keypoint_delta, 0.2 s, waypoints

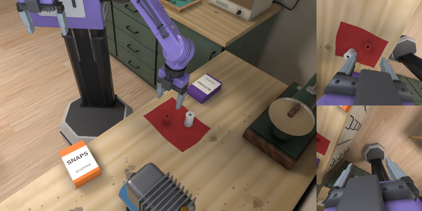R -325 441 685, 0 100 0, -100 0 2, 94. L 67 650 595, -5 100 -5, -81 -1 59, 71. Camera 763, 3 75 66, 100 -4 0

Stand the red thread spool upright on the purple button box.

R500500500 L499522482501501502493500492
